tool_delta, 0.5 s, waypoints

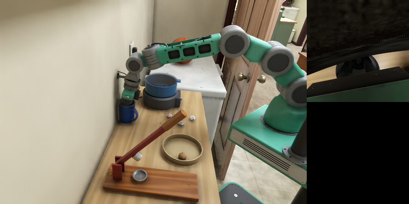R -102 559 830, -19 98 2, 12 0 99, 30. Camera 588, 3 50 86, 100 -6 0

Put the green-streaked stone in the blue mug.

R507500409500501499501
